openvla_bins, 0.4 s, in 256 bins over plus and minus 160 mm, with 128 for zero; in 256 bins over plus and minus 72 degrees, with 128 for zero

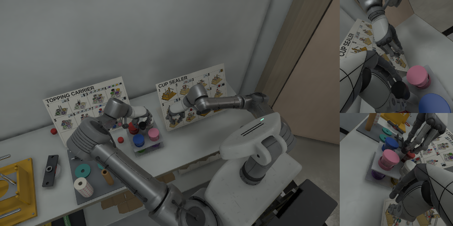R 35 46 1314, 1 59 81, -100 8 -5, 11, tips 16 37 134, 26 64 135, 7 64 135, -11 44 71. L -141 60 1239, 0 58 82, -86 42 -29, 35, tips 14 -23 134, 26 -73 135, 7 -74 135, -11 -47 60. Base. Camera 1203, -1 -59 -81

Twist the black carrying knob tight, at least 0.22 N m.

128 128 128 128 128 128 27 128 128 128 128 128 128 128 128 128 128 128 128 128 129 128 129 177 196 49 128 128 128 128 128 128 128 128 128 128 128 128 128 128 128
